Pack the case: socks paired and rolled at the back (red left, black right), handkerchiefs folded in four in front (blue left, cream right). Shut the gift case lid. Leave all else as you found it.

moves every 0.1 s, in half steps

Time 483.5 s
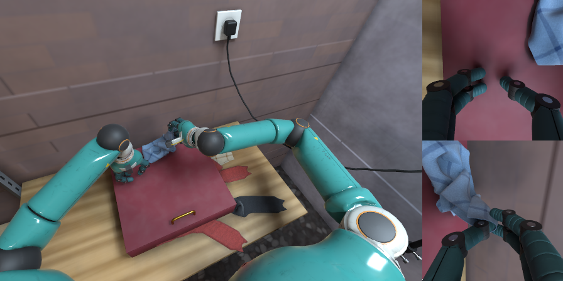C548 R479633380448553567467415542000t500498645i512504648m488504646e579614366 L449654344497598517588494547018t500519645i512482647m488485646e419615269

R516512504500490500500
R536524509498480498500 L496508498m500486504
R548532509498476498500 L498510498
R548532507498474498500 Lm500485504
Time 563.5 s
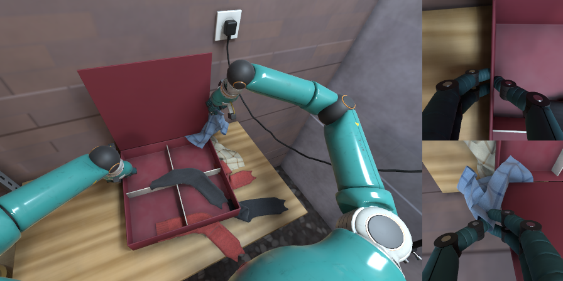C548 R515621397481589542409500460000t500491645i512502646m488501645e598588366 L437663347488593535595500531000t500507644i512492646m488493646e418588260

hold
hold
hold
R508494504
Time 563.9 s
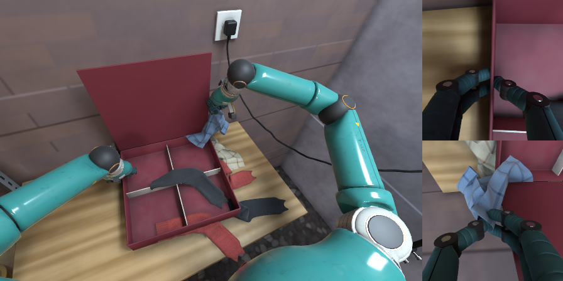C548 R515621397481589543409500460000t500491645i512502646m488501645e598588366 L437663347488593535595500531000t500507644i512492646m488493646e418588259

R516490508
R520486510
R520486508
R520486508
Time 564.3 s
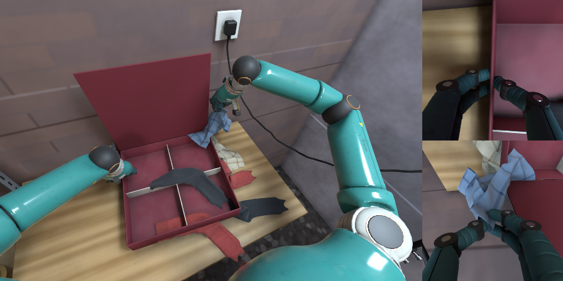C548 R518619399481589542409500460000t500491645i512502646m488501645e601588366 L437663347488593536595500531000t500507644i512492646m488493646e418588259

R520488510
hold
R504496502
hold
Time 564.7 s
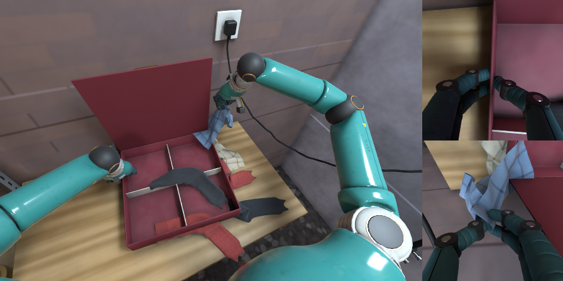C548 R521618400481588543408500460000t500491645i512502646m488501645e603587365 L437663347488593535595500531000t500507644i512492646m488493646e418588259

Rt500529481i500475485m500480488
hold
Rt500531480i500473484m500478487
R506496504
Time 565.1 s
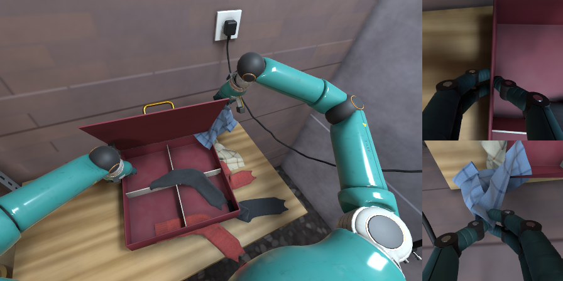C548 R521617400481588543408500460000t500491645i512502647m488501645e603587365 L437663347488593536595501531000t500507644i512492646m488493646e418588259

R512494510t500530480i500474484m500479487
R516492514t500525485i500478488m500484490
R516492516t500520489i500483491m500488493
R516492516t500515493i500487494m500492496
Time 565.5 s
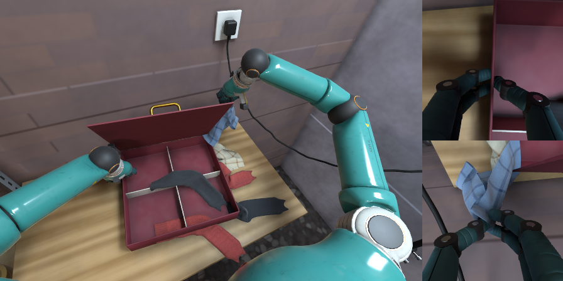C548 R524616403481588543408500460000t500491645i512502647m488501645e605587365 L437663347488593536595500531000t500507644i512492646m488493646e418588259

R516494514
R510496510
R504498504
hold
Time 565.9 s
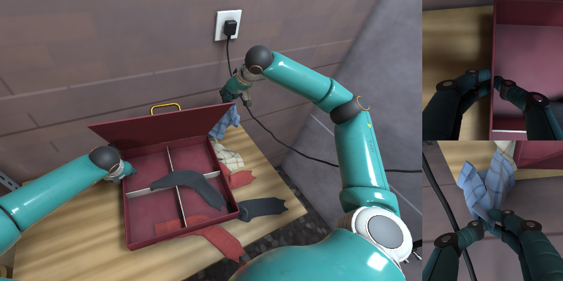C548 R526615406481588543409500460000t500491645i512502647m488501645e606587365 L437663347488593536595500531000t500507644i512492646m488493646e418588259

hold
hold
R508498506
R514496512 Lt500473483i500526484
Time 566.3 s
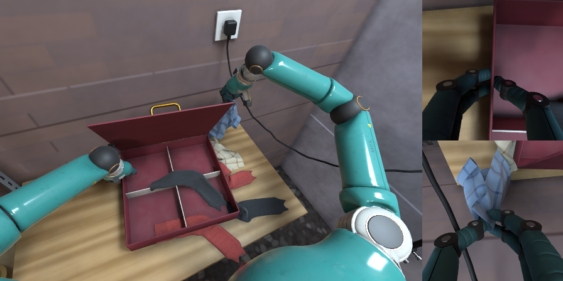C548 R527615406481588543408500460000t500491645i512502647m488501645e607587365 L437663347488593536595500531000t500507644i512492646m488493646e418588259

R516494514
R516494512
R518494512
R518496512
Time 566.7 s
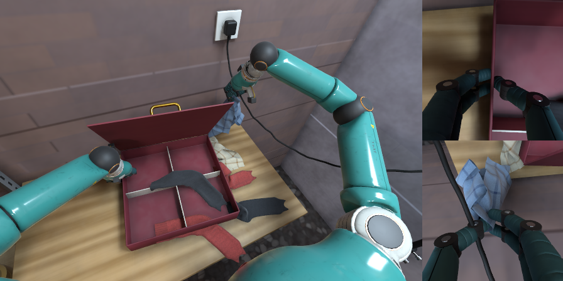C548 R531613409481588543408500460000t500491645i512502647m488501645e609587364 L437663347488593536595500531000t500507644i512492646m488493646e418588259

R510498508
hold
hold
hold
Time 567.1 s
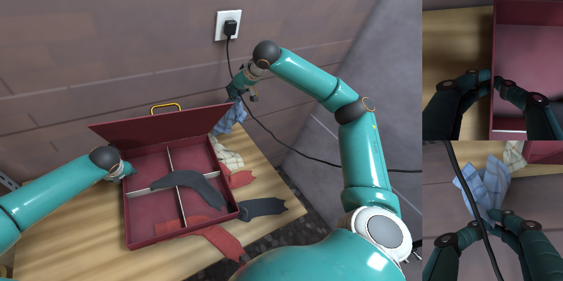C548 R532613410481588543408500460000t500491645i512502647m488501645e610587364 L437663347488593536595500531000t500507644i512492646m488493646e418588259

hold
hold
R512496506
R524494513
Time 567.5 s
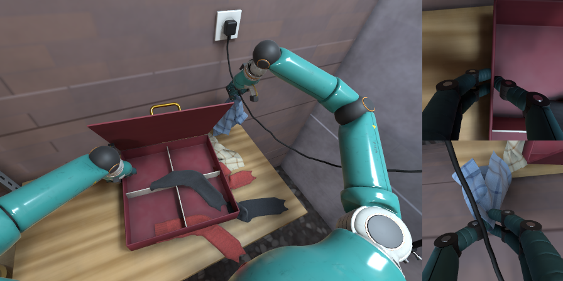C548 R533613410481588543409500460000t500491645i512502647m488501645e610587364 L437663347488593536595500531000t500507644i512492646m488493646e418588259

R530492515
R526492513e520492492
R516496508
hold
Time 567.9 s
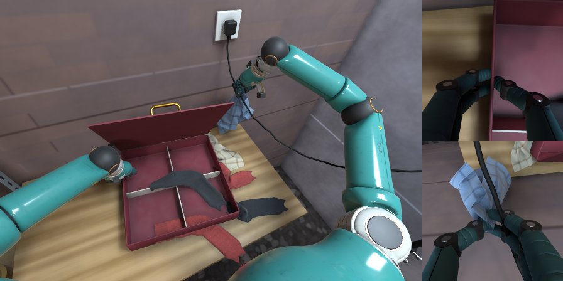C548 R538612413481588543408500460000t500491645i512502647m488501645e614586363 L437663347488593536595500531000t500507644i512492646m488493646e418589259

hold
hold
hold
R512496502
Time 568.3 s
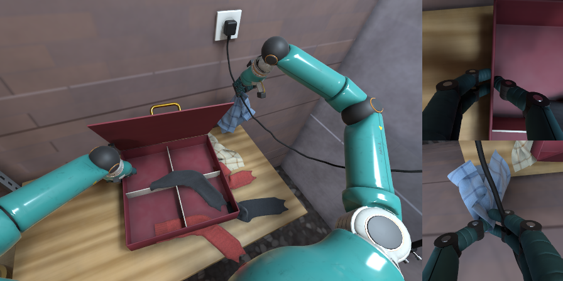C548 R538612413481588543408500460000t500491645i512502647m488501645e614586363 L437663347488593536595500531000t500507644i512492646m488493646e418589259

R524494509
R528492511
R526494509
R516496504
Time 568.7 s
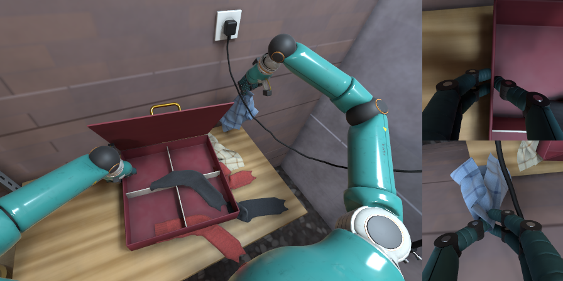C548 R543610415481588543408500460000t500491645i512502647m488501645e618586362 L437663347488593536595500531000t500507644i512492646m488493646e418589259

hold
hold
R502500500
hold
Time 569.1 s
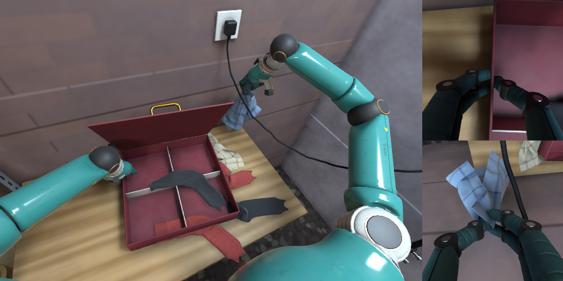C548 R544610415481588543409500460000t500491645i512502647m488501645e618586362 L437663347488593536595500531000t500507644i512492646m488493646e418589259

hold
hold
hold
hold
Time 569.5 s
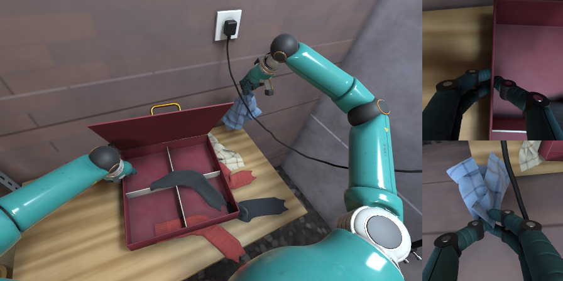C548 R544610415481588543408500460000t500491645i512502647m488501645e618586362 L437663347488593536595500531000t500507644i512492646m488493646e418589259

hold
hold
hold
hold
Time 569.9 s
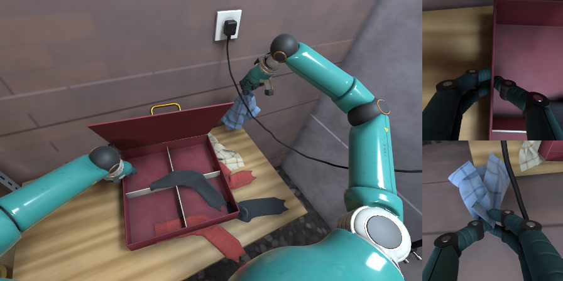C548 R544610415481588543408500460000t500491645i512502647m488501645e618586362 L437663347488593536595500531000t500507644i512492646m488493646e418589259

hold
hold
hold
hold
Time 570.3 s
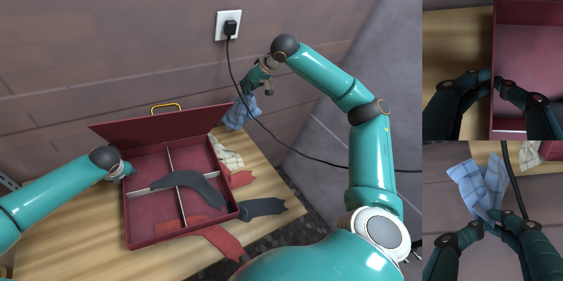C548 R544610415481588543408500460000t500491645i512502647m488501645e618586362 L437663347488593536595500531000t500507644i512492646m488493646e418589259

hold
hold
hold
hold
